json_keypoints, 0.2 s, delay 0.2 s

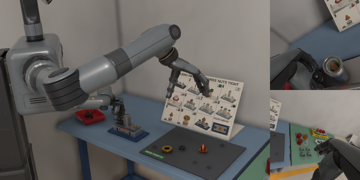R 543 -270 439, 0 0 -100, 100 0 0, 96, tips 17 -13 122, 29 106 123, 6 107 125, -18 107 121. L 364 385 67, 0 -1 -100, -51 -86 0, 42, tips 17 -17 124, 26 -76 125, 6 -77 124, -13 -40 66. Camera 230 -1270 853, 13 93 -35, 98 -16 -7
{"right": {"points": [542.6, -270.5, 559.2, 484.6, -270.4, 439.3, 600.6, -270.4, 439.2], "thumb": [16.8, -12.7, 121.9], "index": [29.1, 106.0, 123.5], "middle": [5.6, 107.0, 124.6], "ring": [-18.0, 106.8, 121.1]}, "left": {"points": [363.6, 385.4, 186.9, 347.8, 357.8, 67.0, 379.6, 411.6, 66.7], "thumb": [17.2, -17.2, 123.5], "index": [26.2, -75.8, 125.1], "middle": [5.6, -76.5, 124.2], "ring": [-13.1, -40.5, 66.2]}}

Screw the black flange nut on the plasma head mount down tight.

{"right": {"points": [543.0, -269.4, 559.4, 484.9, -269.4, 439.4, 600.9, -269.3, 439.3]}, "left": {"points": [363.7, 384.3, 186.8, 354.8, 355.0, 66.7, 373.0, 414.3, 66.9], "thumb": [17.0, -16.8, 123.6], "index": [26.6, -75.7, 125.2], "middle": [5.6, -77.2, 124.4], "ring": [-13.3, -40.4, 66.3]}}
